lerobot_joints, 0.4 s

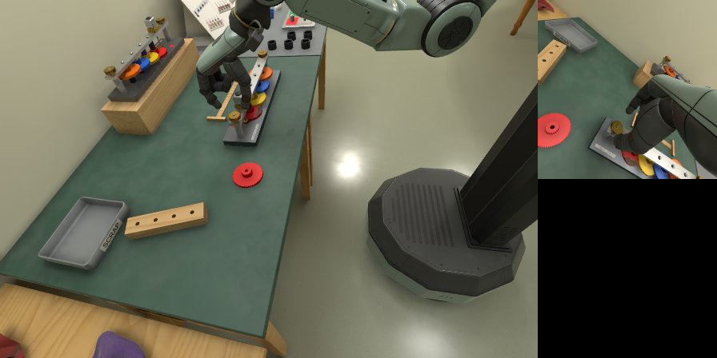R joints -18 25 95 -11 -84 16, 696 183 946, 0 0 -100, 100 0 0, 30, tips 20 22 149, 20 90 150, 8 52 90, -13 48 80. Torso joints 680. Base. Camera 450 665 1310, 24 -58 -78, -97 -20 -15
{"j1.pos": -18.4, "j2.pos": 24.7, "j3.pos": 94.8, "j4.pos": -11.0, "j5.pos": -84.1, "j6.pos": 16.0, "grip.pos": 26, "thumb_x.pos": 19.5, "thumb_y.pos": 22.4, "thumb_z.pos": 148.9, "index_x.pos": 19.5, "index_y.pos": 90.0, "index_z.pos": 149.8, "middle_x.pos": 7.9, "middle_y.pos": 52.4, "middle_z.pos": 89.8, "ring_x.pos": -13.2, "ring_y.pos": 48.2, "ring_z.pos": 79.9, "t1.pos": 680.0, "forward.pos": 0.0, "left.pos": 0.0, "turn_left.pos": 0.0}

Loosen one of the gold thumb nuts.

{"j1.pos": -18.6, "j2.pos": 23.3, "j3.pos": 92.2, "j4.pos": -11.2, "j5.pos": -80.2, "j6.pos": 17.0, "grip.pos": 17, "thumb_x.pos": 19.8, "thumb_y.pos": 30.5, "thumb_z.pos": 147.5, "index_x.pos": 20.3, "index_y.pos": 82.5, "index_z.pos": 148.8, "middle_x.pos": 7.9, "middle_y.pos": 52.3, "middle_z.pos": 89.5, "ring_x.pos": -13.2, "ring_y.pos": 48.3, "ring_z.pos": 79.8, "t1.pos": 680.0, "forward.pos": 0.0, "left.pos": 0.0, "turn_left.pos": 0.0}
